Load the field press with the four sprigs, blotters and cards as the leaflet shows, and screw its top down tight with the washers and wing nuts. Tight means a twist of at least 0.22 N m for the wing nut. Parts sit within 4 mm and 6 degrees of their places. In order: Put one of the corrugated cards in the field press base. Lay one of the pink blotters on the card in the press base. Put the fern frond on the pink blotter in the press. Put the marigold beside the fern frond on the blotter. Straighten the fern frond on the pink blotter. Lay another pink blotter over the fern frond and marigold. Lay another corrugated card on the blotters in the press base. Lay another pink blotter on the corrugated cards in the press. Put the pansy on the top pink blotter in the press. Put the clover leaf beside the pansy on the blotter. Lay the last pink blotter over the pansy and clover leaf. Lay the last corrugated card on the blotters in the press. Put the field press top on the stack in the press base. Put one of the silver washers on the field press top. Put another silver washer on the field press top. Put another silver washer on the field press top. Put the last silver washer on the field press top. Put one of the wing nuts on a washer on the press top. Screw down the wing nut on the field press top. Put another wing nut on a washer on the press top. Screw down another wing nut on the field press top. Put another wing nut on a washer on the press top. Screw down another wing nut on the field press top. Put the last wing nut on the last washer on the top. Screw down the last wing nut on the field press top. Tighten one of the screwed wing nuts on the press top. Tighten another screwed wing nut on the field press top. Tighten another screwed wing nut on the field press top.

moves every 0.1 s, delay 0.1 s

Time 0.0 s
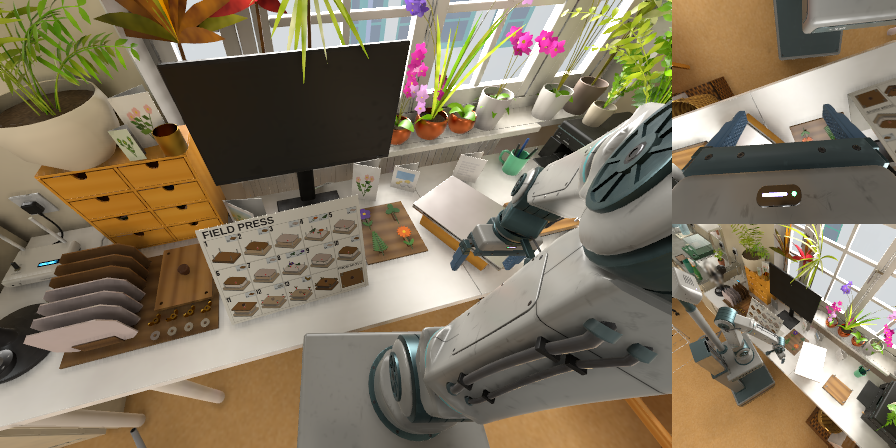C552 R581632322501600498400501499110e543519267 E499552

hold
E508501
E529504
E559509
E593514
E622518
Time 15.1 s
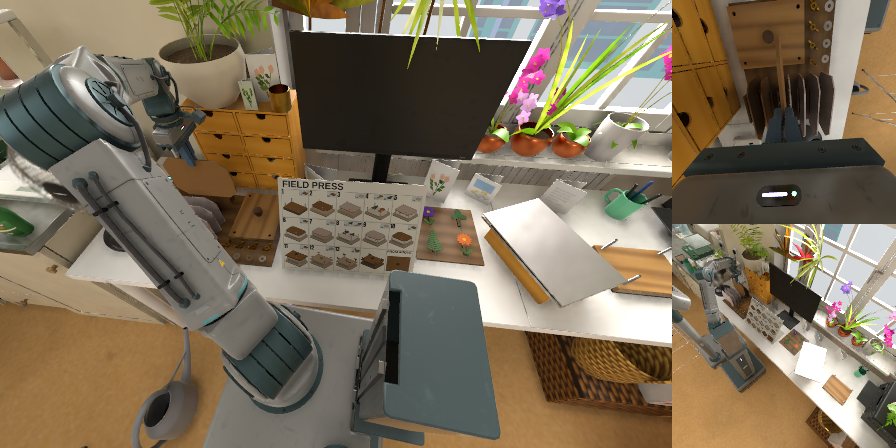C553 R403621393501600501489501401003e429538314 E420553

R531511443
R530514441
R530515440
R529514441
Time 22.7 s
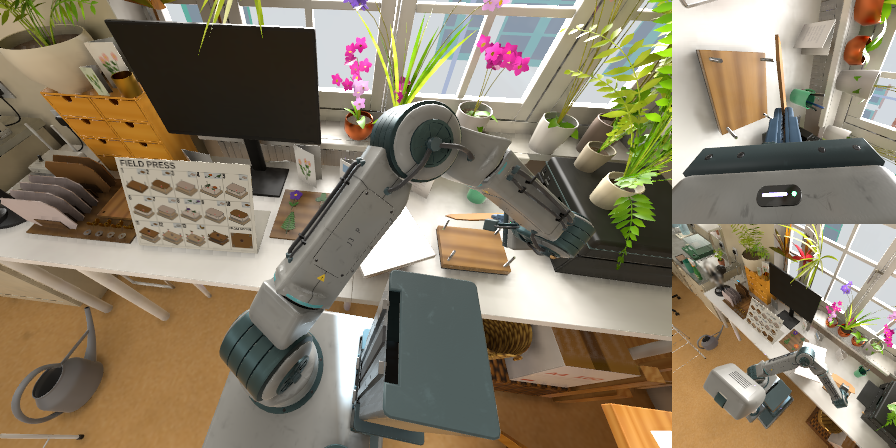C553 R607640359507569572500428569003e526554328 E420553

R507545487517504502500
R502542491516502500500
R499534494513500499500
R499526495510500498500
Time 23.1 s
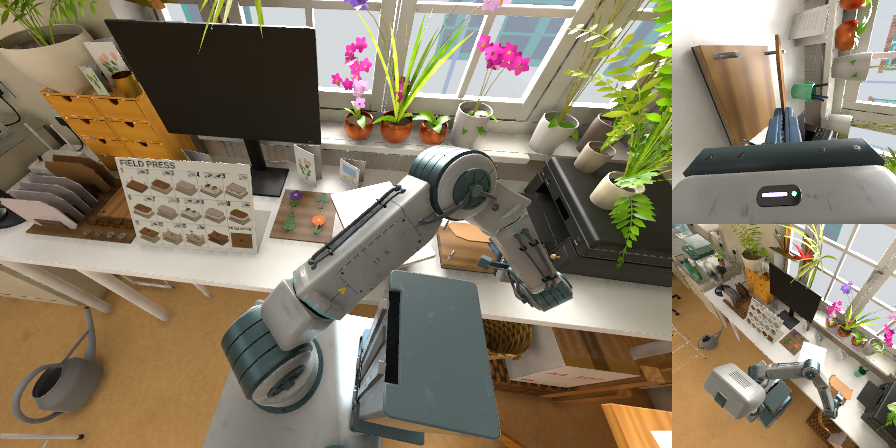C553 R610658354508550586507414550003e542568322 E420553

R500514497
R500505499502500500500
hold
hold
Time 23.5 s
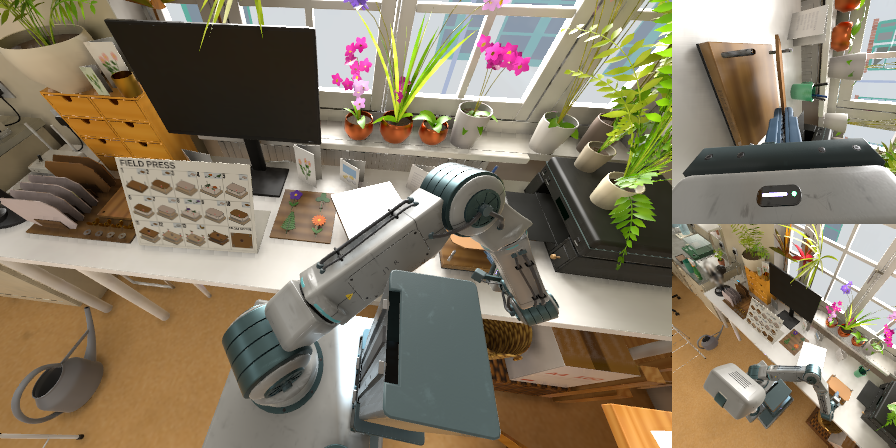C553 R610663353509544589506410544003e547574320 E420553

hold
R502507503
R504516506
R505519508
R504516508
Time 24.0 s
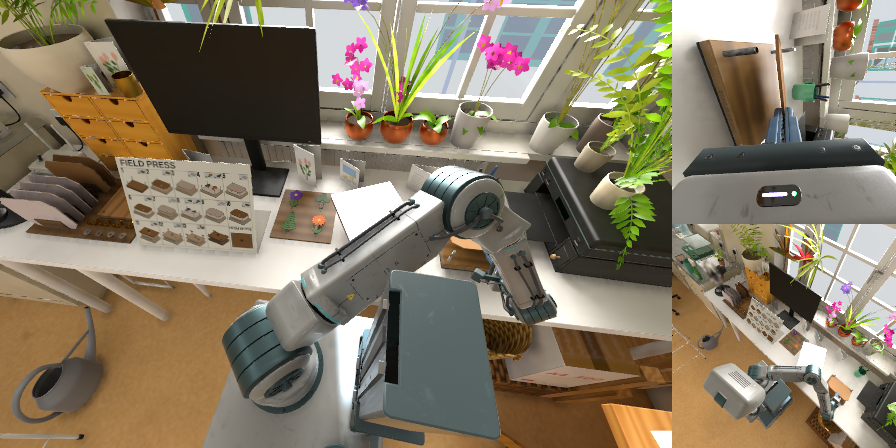C553 R611666354508544589505410544003e548577320 E420553

R503510508
R501507508
R501503505
R500501503
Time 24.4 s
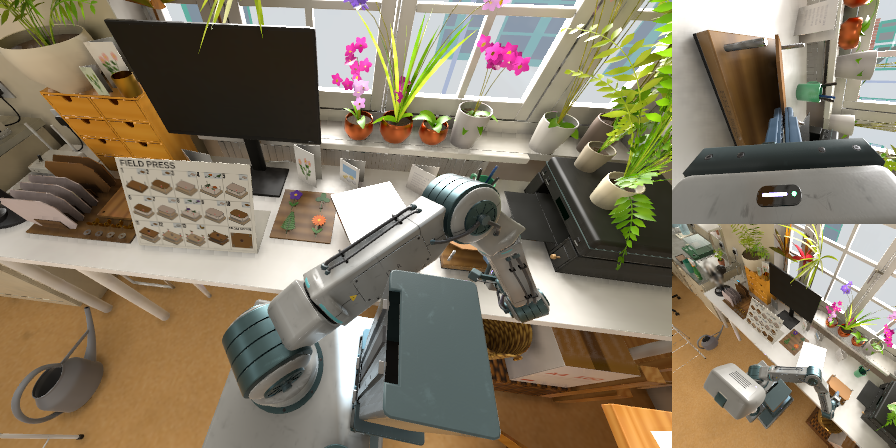C553 R612671358509544589506410544003e550582321 E420553

hold
hold
R500500503500500500537
hold
